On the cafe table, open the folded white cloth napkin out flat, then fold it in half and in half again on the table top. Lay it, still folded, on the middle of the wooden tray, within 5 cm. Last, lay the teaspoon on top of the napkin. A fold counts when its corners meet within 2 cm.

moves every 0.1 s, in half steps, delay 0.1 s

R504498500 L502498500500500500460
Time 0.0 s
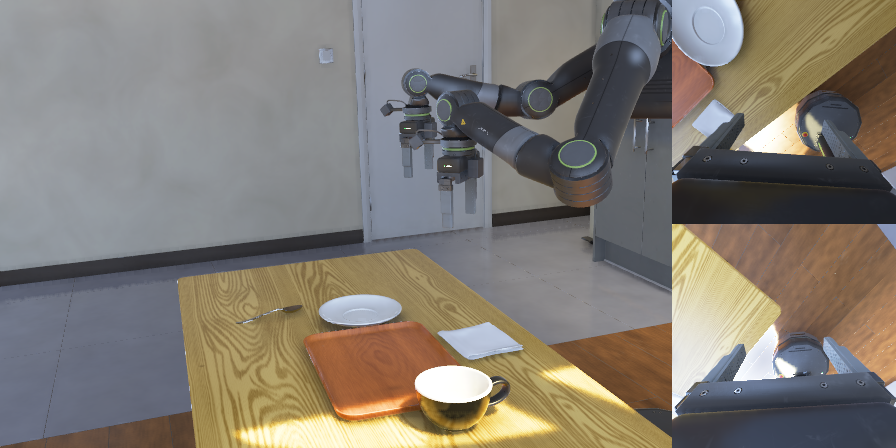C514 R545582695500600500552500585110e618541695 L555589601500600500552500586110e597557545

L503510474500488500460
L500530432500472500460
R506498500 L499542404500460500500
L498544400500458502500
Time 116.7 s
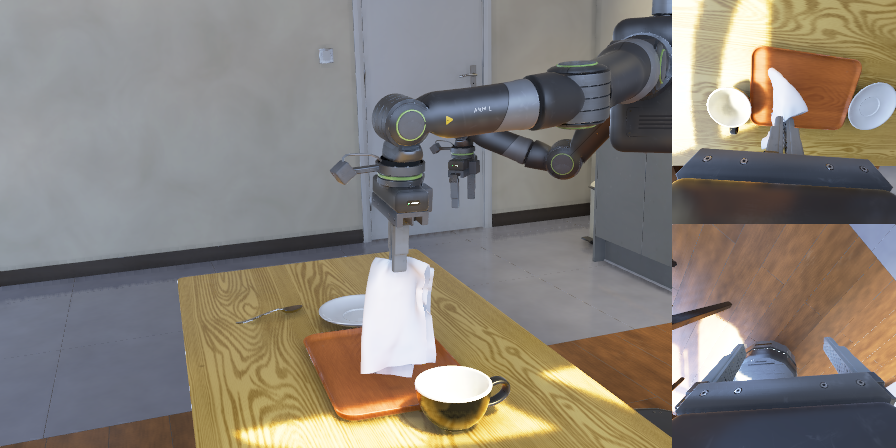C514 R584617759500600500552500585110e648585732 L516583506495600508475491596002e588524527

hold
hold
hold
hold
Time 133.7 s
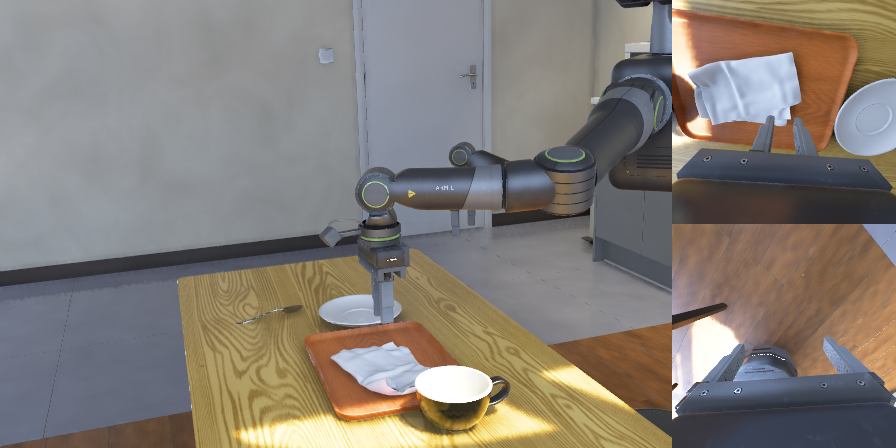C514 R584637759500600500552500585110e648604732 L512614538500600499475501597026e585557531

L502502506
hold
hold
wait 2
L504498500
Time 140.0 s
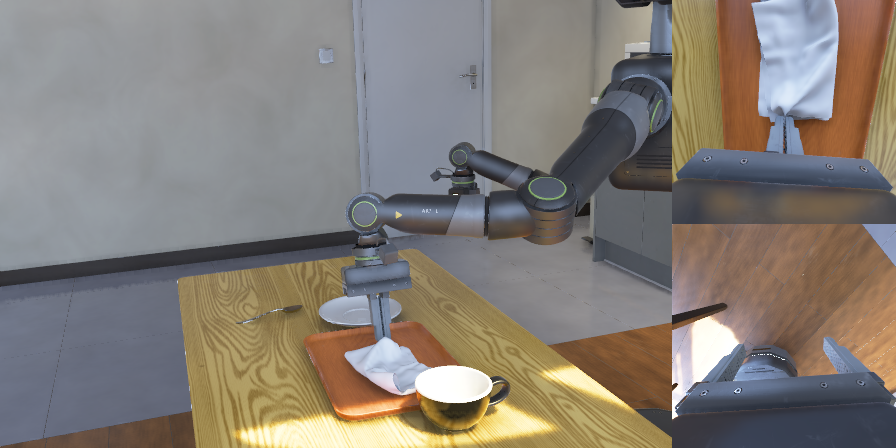C514 R584637759500600500552500585110e648604732 L512625540509597476402503478002e579573543

L508502496466484496500
L506500496470484496500
L504500498482490497500
L504498500
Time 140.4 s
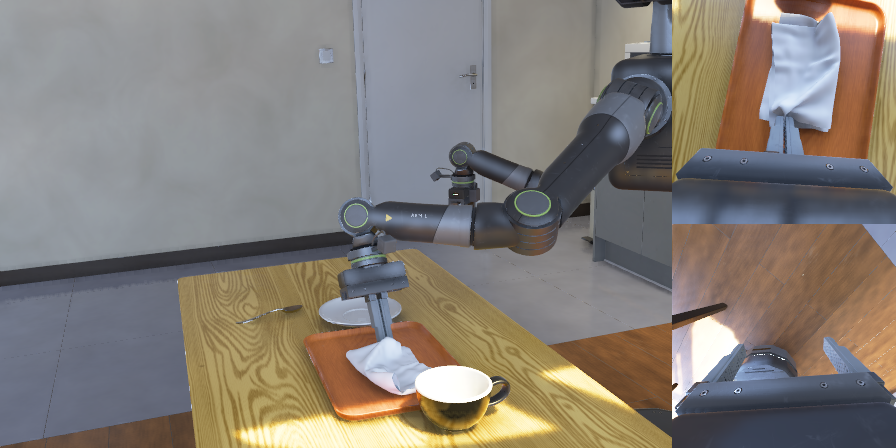C514 R584637759500600500552500585110e648605732 L512626539516589458406501467002e576578550

hold
hold
L504504498500500502500
L506512496
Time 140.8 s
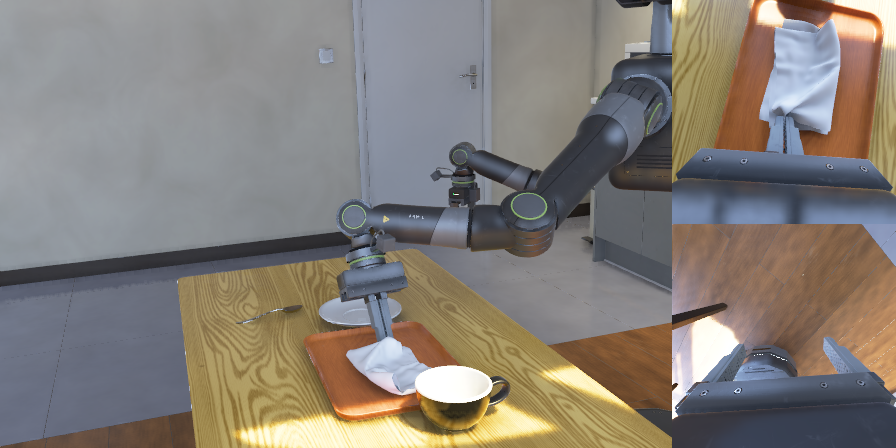C514 R584637759500600500552500585110e648605732 L512626539516588456406500466002e576579551

L506512496
L504506498
L504502500
hold
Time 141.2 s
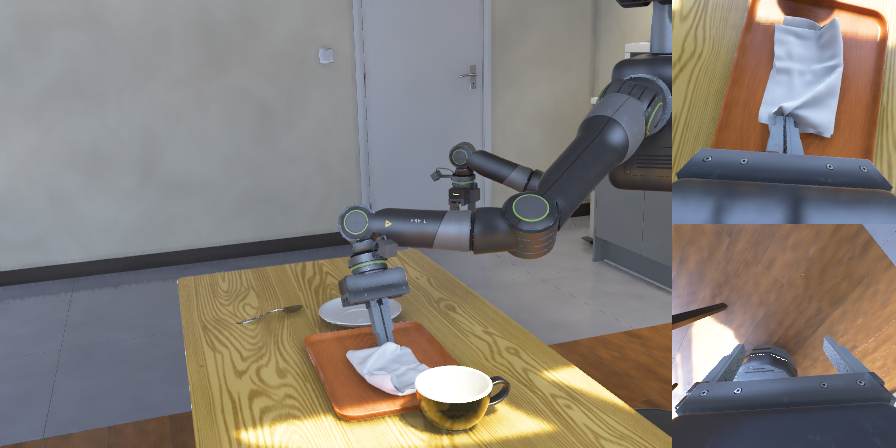C514 R584637759500600500552500585110e648605732 L513628538516588456406500466002e577580551

L508502502
L514502503
L516502503
L514500503502500500500
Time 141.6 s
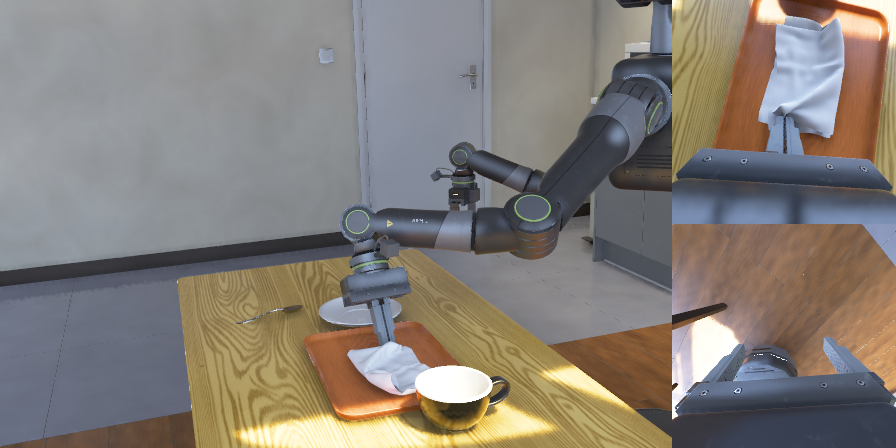C514 R584637759500600500552500585110e648604732 L514628539516588455406499466002e578580550

L508492502506502500500
L504486502512504501500
L498486504522506505500
L494488506531506508500
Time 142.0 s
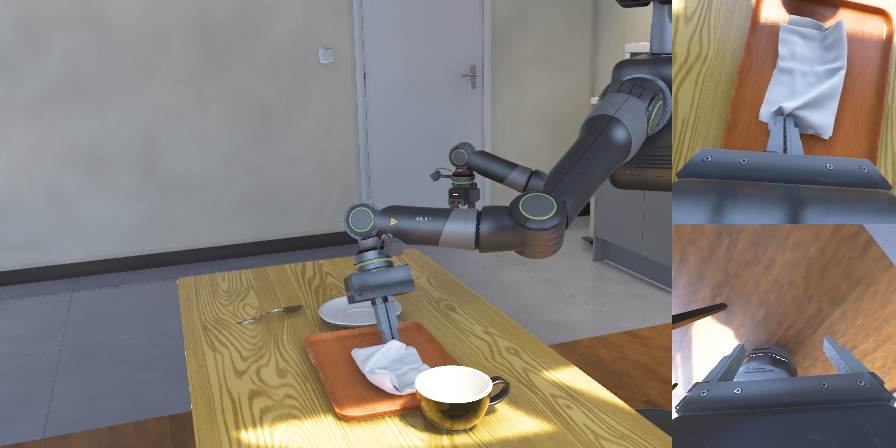C514 R584637759500600500552500585110e648605732 L515627539514591461405501468002e580577545

L492494508535508510500
L492498508535508510500
L494500506535506512500
L496500504533506512500
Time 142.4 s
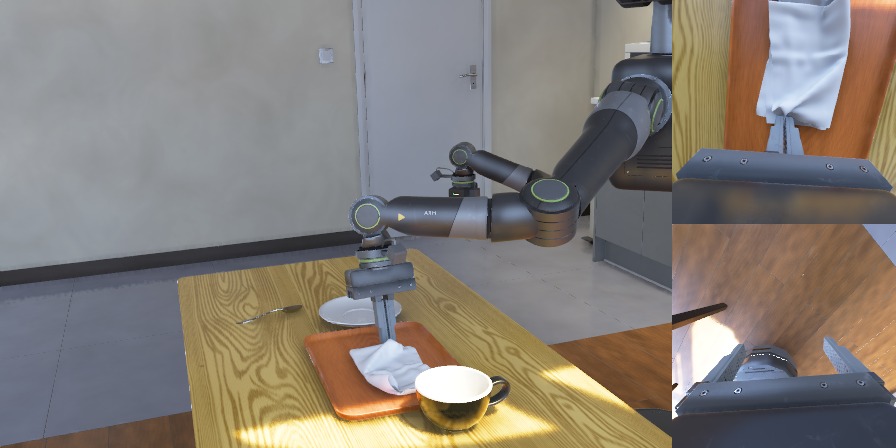C514 R584637759500600500552500585110e648605732 L513626540507598482404502474002e582571539

L500500502520504507500
L502498500
hold
hold
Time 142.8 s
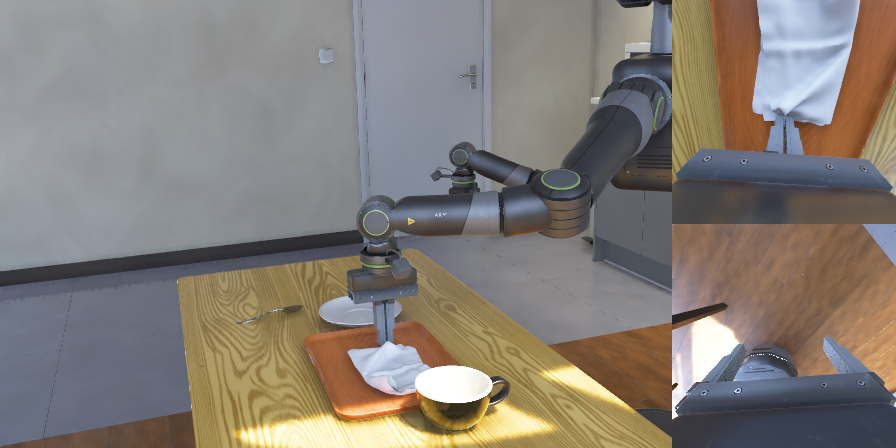C514 R584637759500600500552500585110e648604732 L512627541501600498403501476002e585567535

L504504502502498502500
L504510502504498502500
L506510502
L504504502502500502512
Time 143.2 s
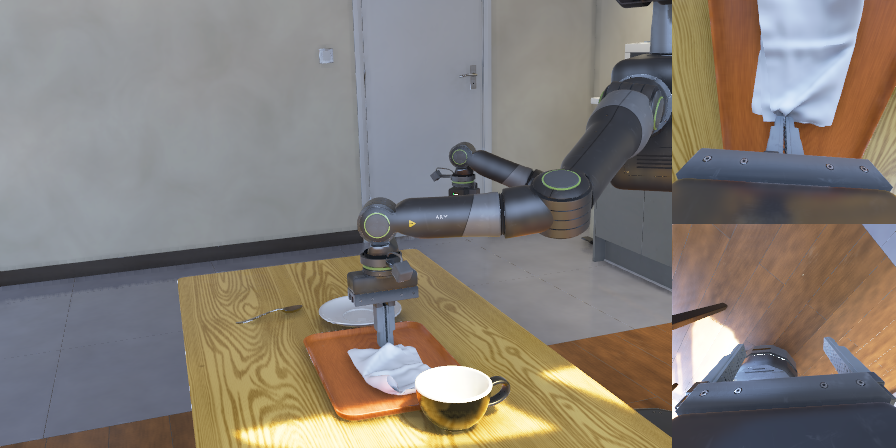C514 R584637759500600500552500585110e648604732 L512628541501600499403500476002e585568535

L508500504
L512500503500500500524
L514500503
L516498503
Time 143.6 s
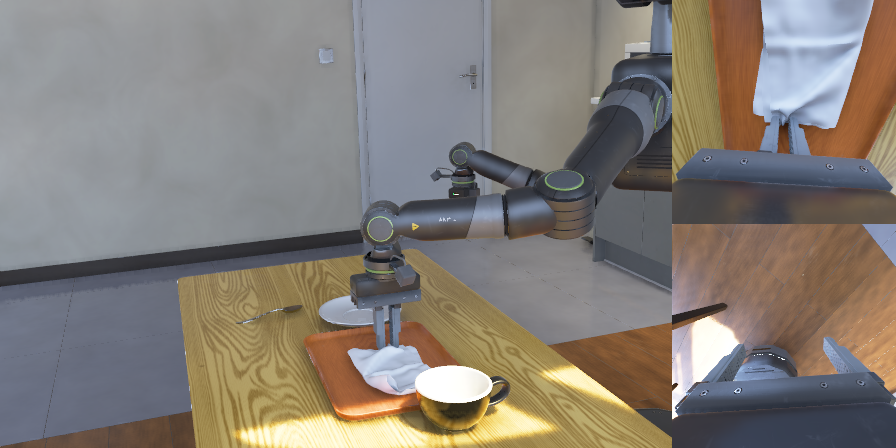C514 R584637759500600500552500585110e648604732 L514629542500600500403500476026e587567534

L514498503
hold
L504498500
L504496500
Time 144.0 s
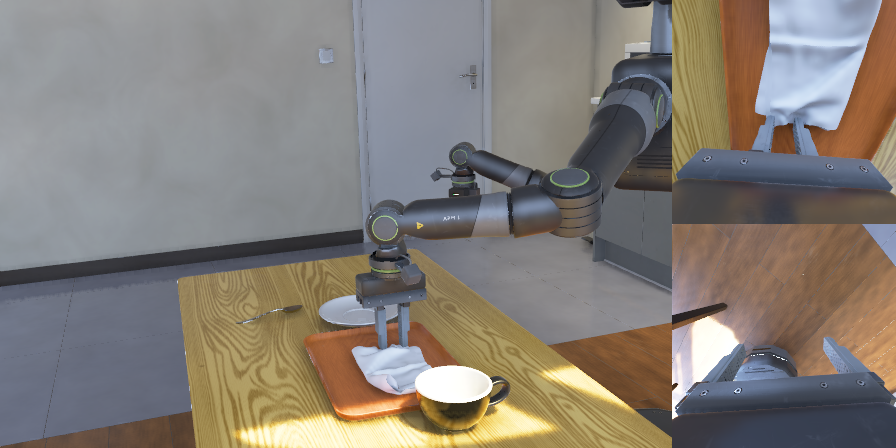C514 R584637759500600500552500585110e648604732 L516629542500600500403500476026e588567532

L504482500
L504468498
L505458490
L507460480
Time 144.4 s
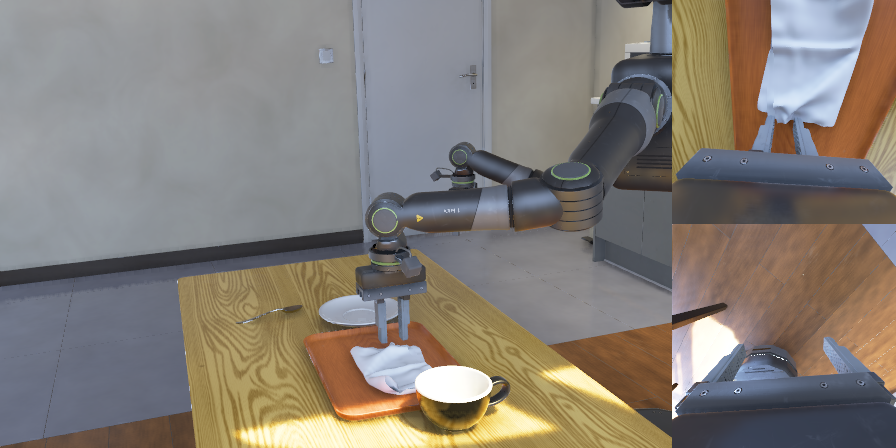C514 R584637759500600500552500585110e648604732 L516625542500600500403500476026e588564531

L507474486
hold
hold
hold
L501498486500534504483
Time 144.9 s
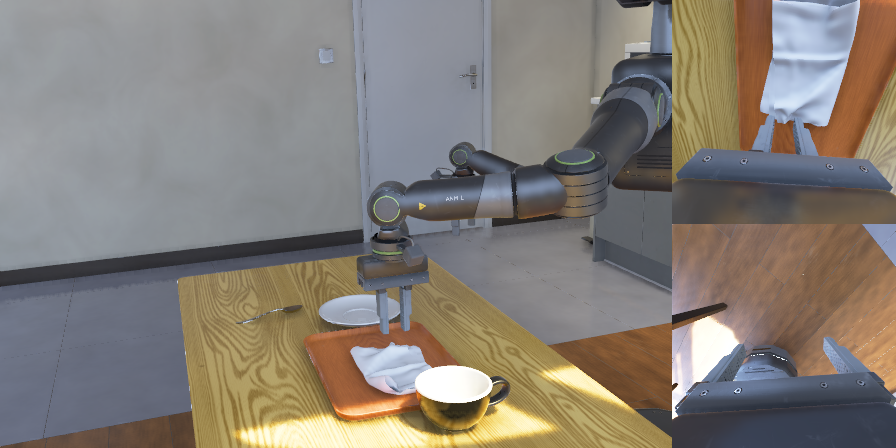C514 R584637759500600500552500585110e648604732 L516620539500600500403500476026e589559529

L496498472501570510500
L496498468501580512500
L496498470499580512500
L496498470497580512500
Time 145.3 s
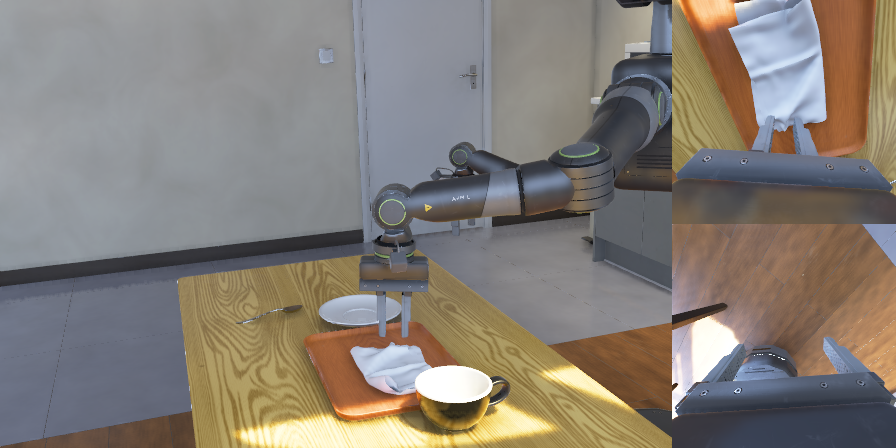C514 R584637759500600500552500585110e648604732 L515621533494600502403494525018e592554526

L496498470495580512500
L496498470493578512500
L496500470493578512500
L496498470491580515500
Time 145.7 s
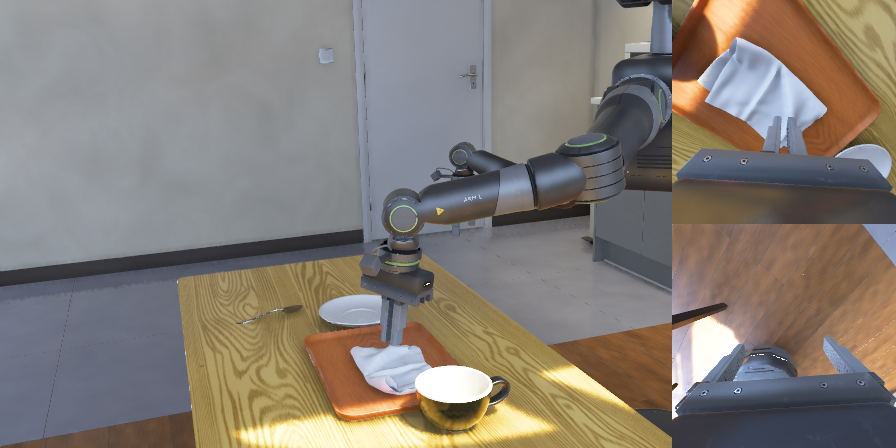C514 R584637759500600500552500585110e648604732 L514621527486599504436488576008e594551524

L496498470489580515500
L496498470487578515500
L496498472485578515500
L496498470483578517500
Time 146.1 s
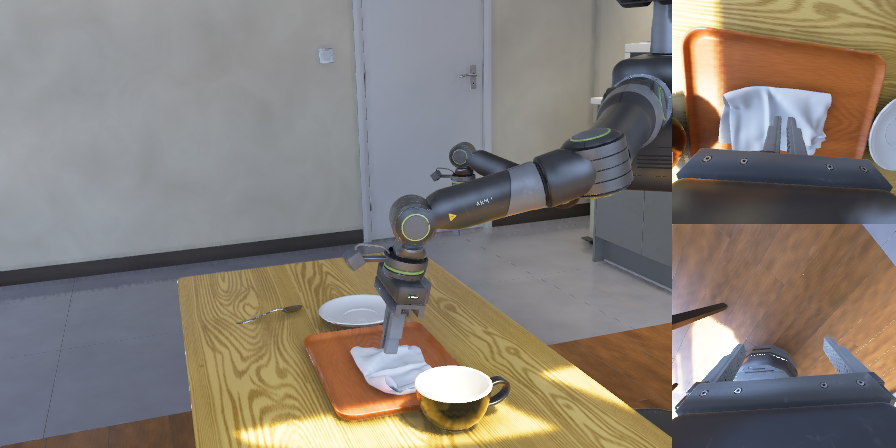C514 R584637759500600500552500585110e648604732 L512621521479598506485491598008e595550523

L496500472483572515500
L501512484488544509500
L502524496
L502528500500502502500
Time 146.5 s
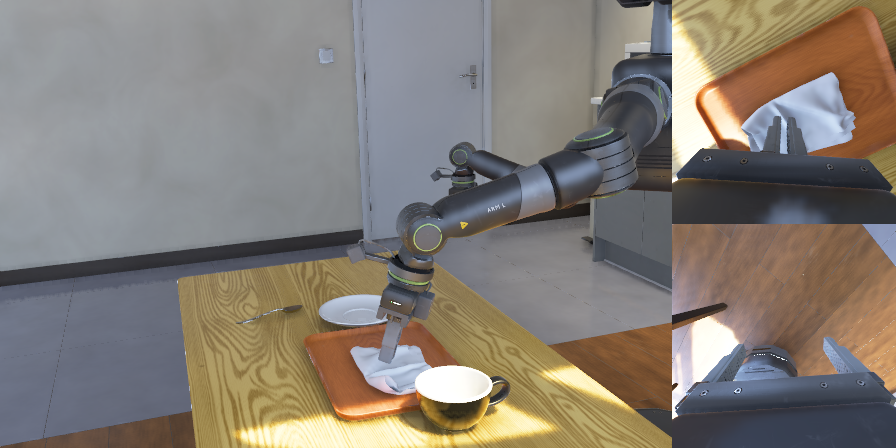C514 R584637759500600500552500585110e648604732 L511623515472596507533502594008e596550523

L504526502500500502518
L504516500500500500500
L502502496500500500536
L499498490
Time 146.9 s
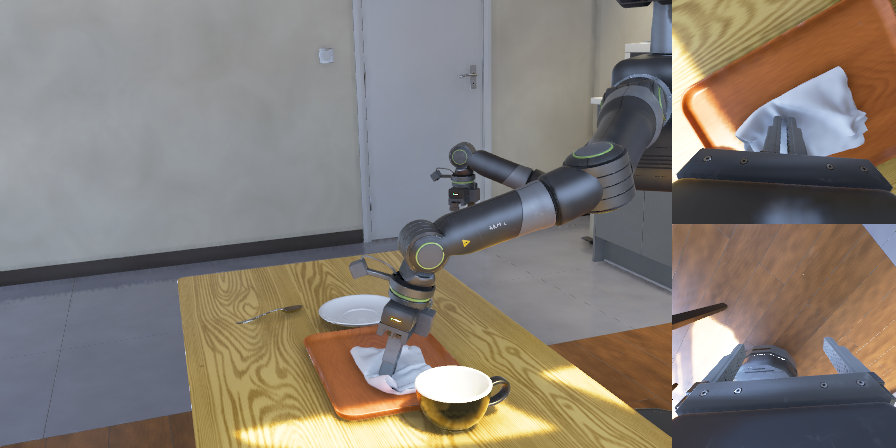C514 R584637759500600500552500585110e648604732 L511628515472596508534502594008e596556524

L497498484500500500540
L497498482500500500540
L497498482500500500540
L497498482500500500535
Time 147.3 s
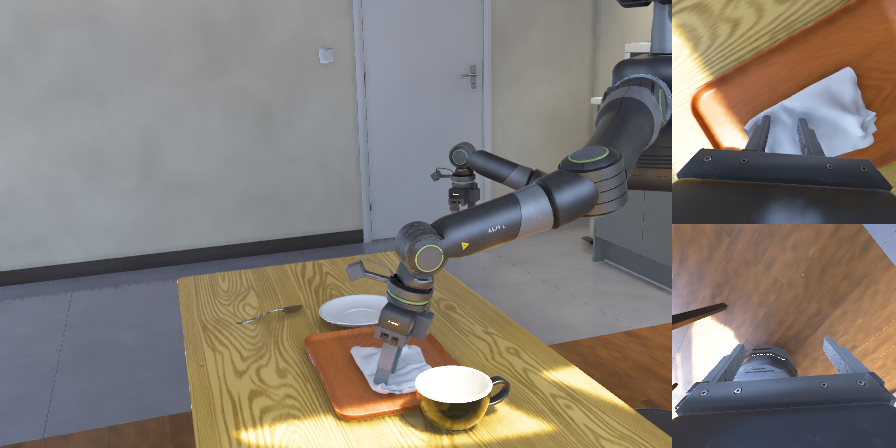C514 R584637759500600500552500585110e648604732 L509628511472596508535502594052e594558526

L497498484
L497498484
L497498486
L500498492
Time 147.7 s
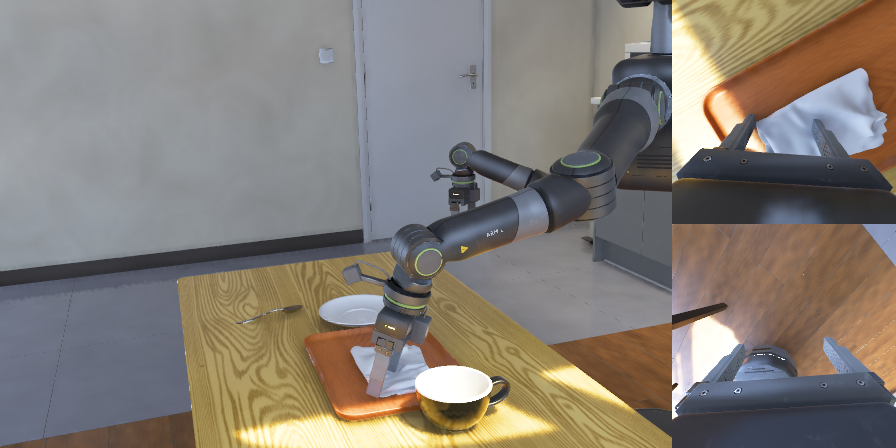C514 R584637759500600500552500585110e648604732 L508628508472596508535502594080e591560528

L502492498498498500500
L506464502500486492500
L510438505501476484510
L527440520501472482500
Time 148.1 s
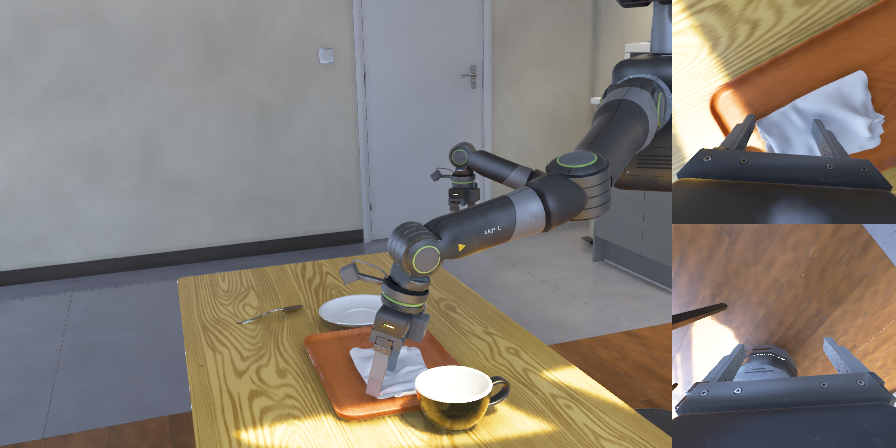C514 R584637759500600500552500585110e648604732 L508625507475596507530501595080e590558528

L546460535499470480500
L559482543499470480500
L561496547499470480500
L563504549499470480500
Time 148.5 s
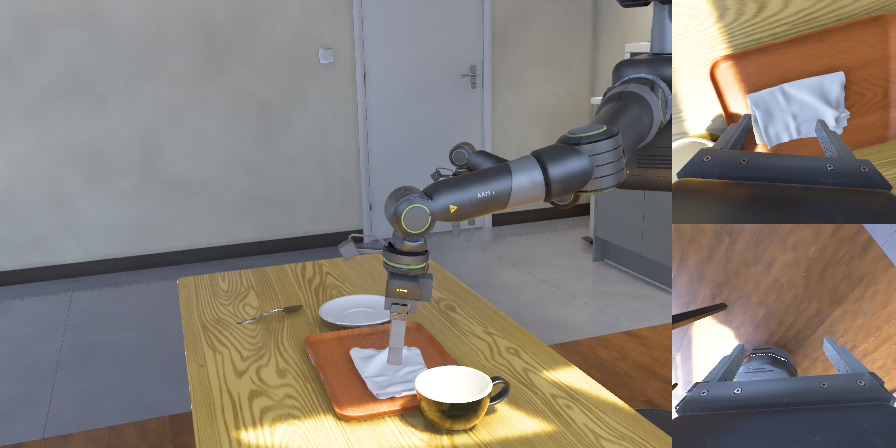C514 R584637759500600500552500585110e648604732 L518617515490599502505499600090e595545523

L561504545497472482500
L540502528499482490500
L517498511
hold
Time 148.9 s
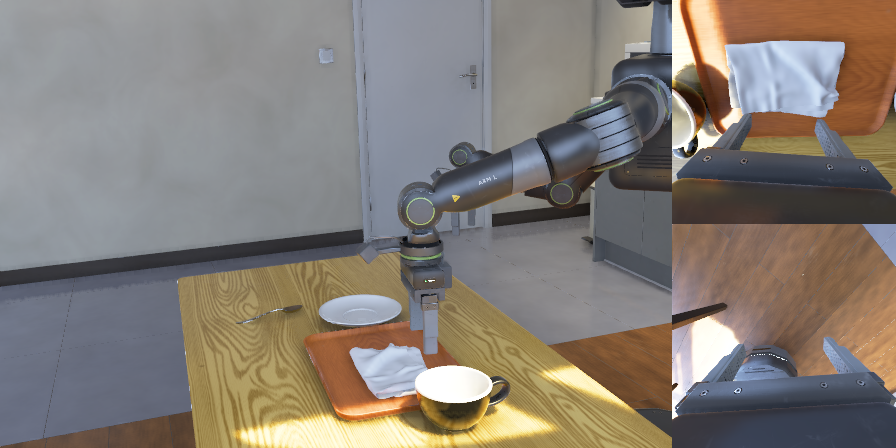C514 R584637759500600500552500585110e648604732 L527618522500600500488500599090e597539522

L504496500500500500500
hold
hold
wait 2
L505516488500514500500
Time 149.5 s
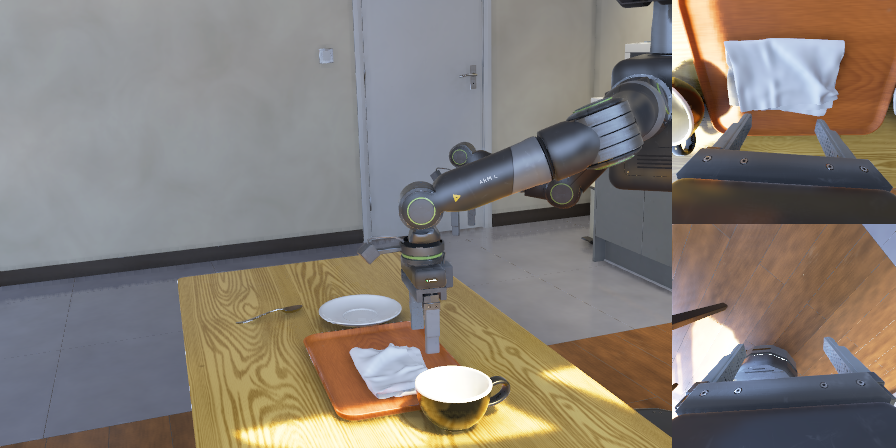C514 R584637759500600500552500585110e648604732 L527618522500600500488500599090e597538522

L509532479498526500500
L507538486498518500500
L504534496
L504530500
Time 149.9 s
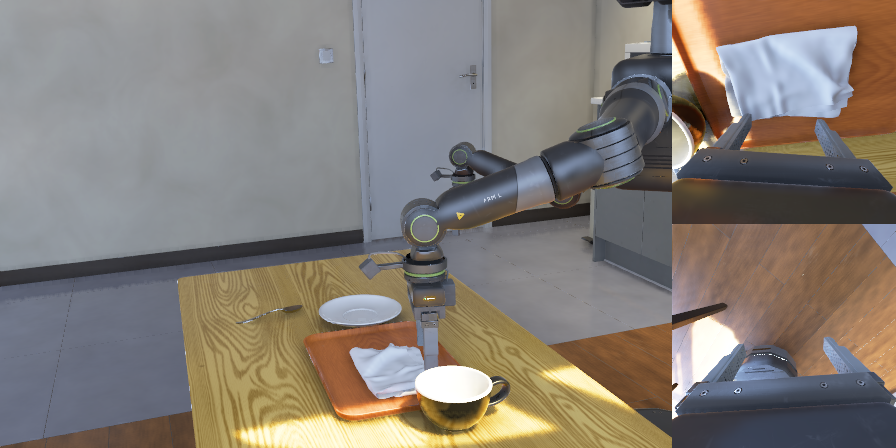C514 R584637759500600500552500585110e648604732 L528625519500600499500501600090e598546522

L504524500
L504512500
L504502500500500500507
L504502500500498500500
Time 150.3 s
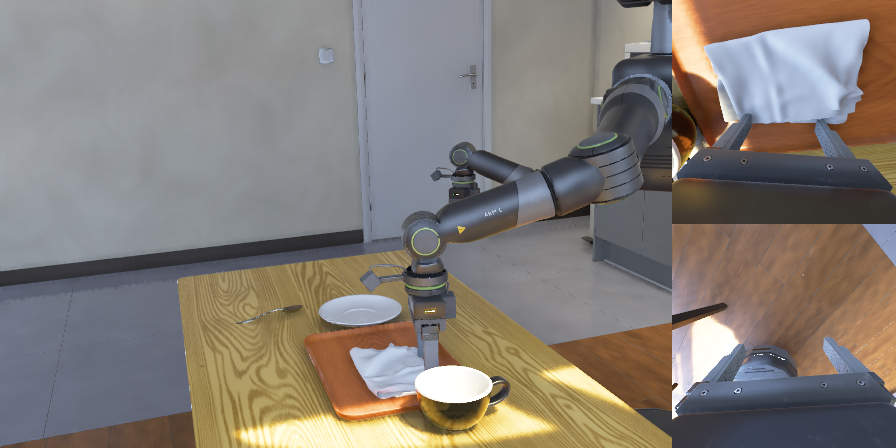C514 R584637759500600500552500585110e648604732 L528629519500600499501501600090e598552522

L506502498500498500514
L506502496500496500500
L508502494500492500500
L508502494500492500500
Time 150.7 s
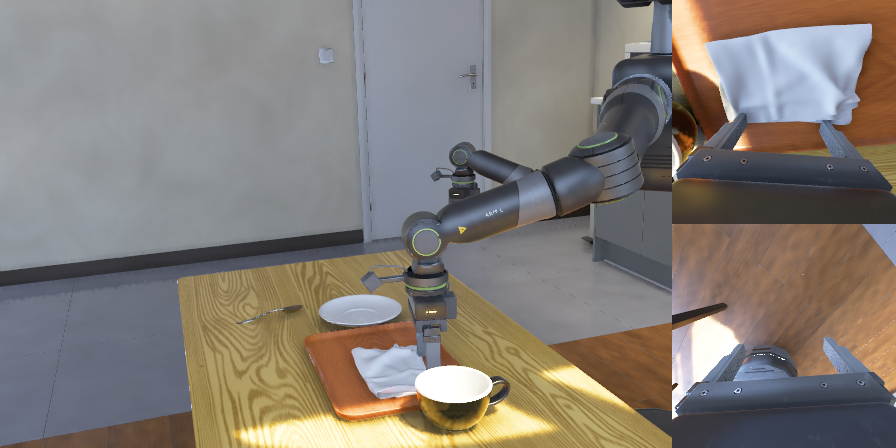C514 R584637759500600500552500585110e648604732 L528629518500600499498501600103e598552522

L508502492500494500500
hold
L506498498
L504478498
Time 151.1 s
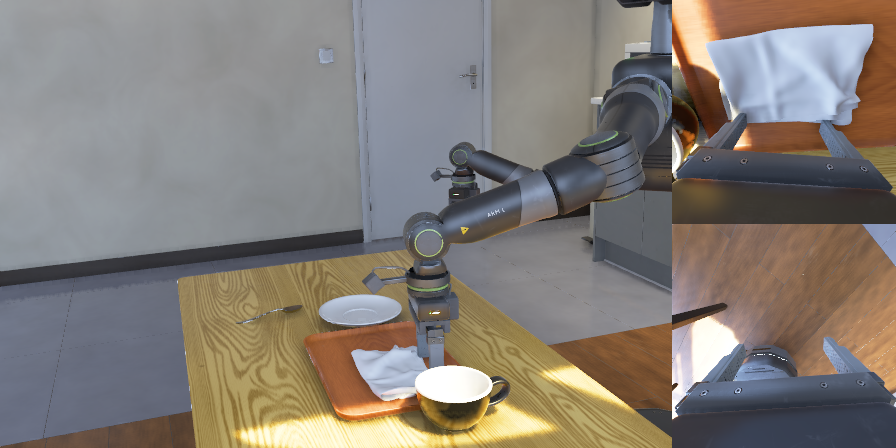C514 R584637759500600500552500585110e648604732 L528629517500600499495501600103e598551522

L500456504500498500490
L488454533500492500490
L473464560500484500460
L466470570502480500460
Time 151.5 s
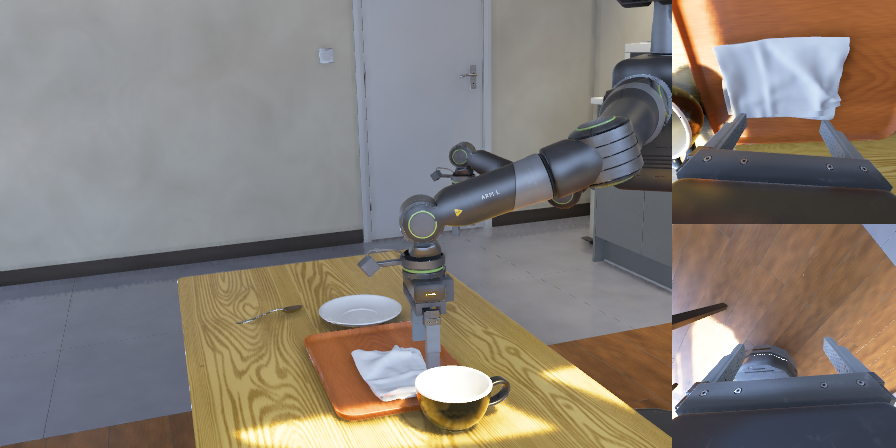C514 R584637759500600500552500585110e648604732 L525621524500600499488501599104e596547523

L468474566502482500460
L482484539502490500460
L497494512500496502460
L504498502500498502469
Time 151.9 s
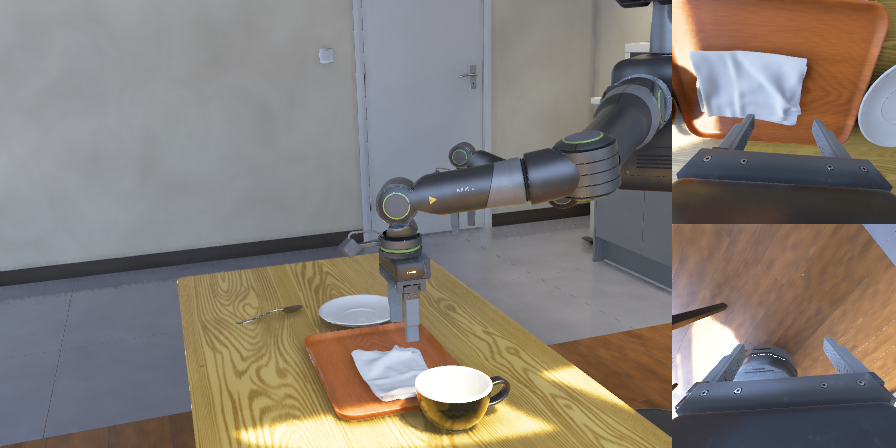C514 R584637759500600500552500585110e648604732 L520618533500600500479500598067e592551525

hold
hold
hold
L504498500
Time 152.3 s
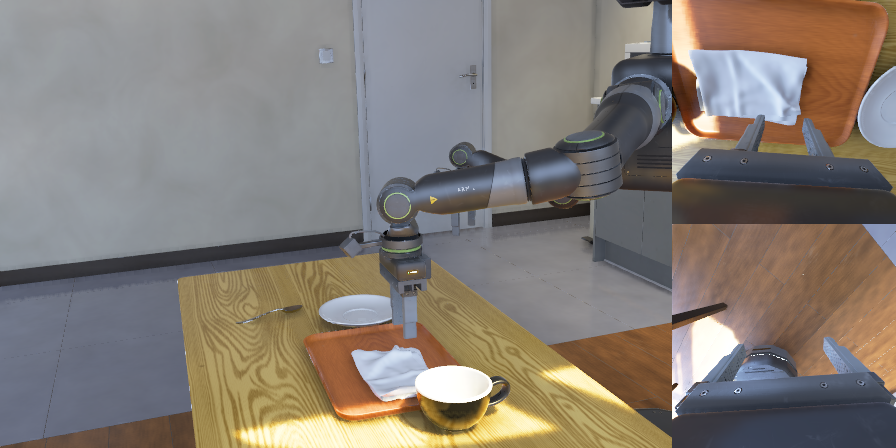C514 R584637759500600500552500585110e648604732 L520618533500600500479500598050e592551525

hold
hold
hold
L500504504500466500474
L498510508500432500500
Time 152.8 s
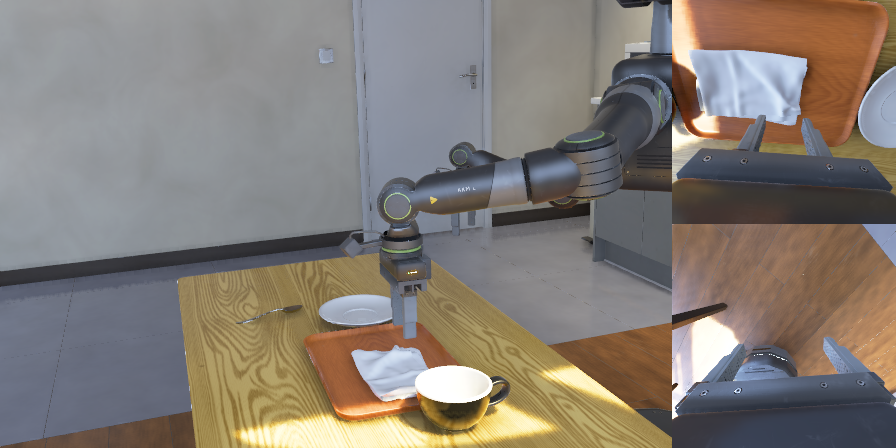C514 R584637759500600500552500585110e648604732 L520618533500600500469500595050e592552526

L499510510500422500500
L499510510500422500500
L496510508498422500500
L497510510498420500500
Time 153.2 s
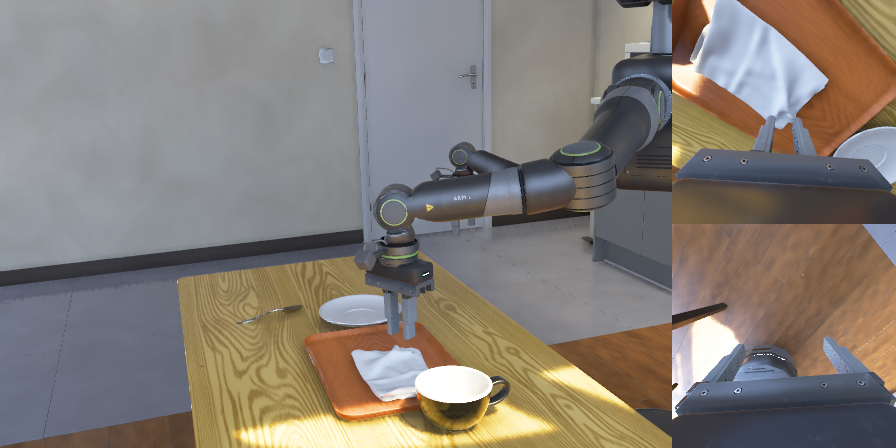C514 R584637759500600500552500585110e648604732 L518621535501600500420501561024e591557527

L497512510500420502500
L497510510500422502500
L498510508500422500500
L498510508500426500500
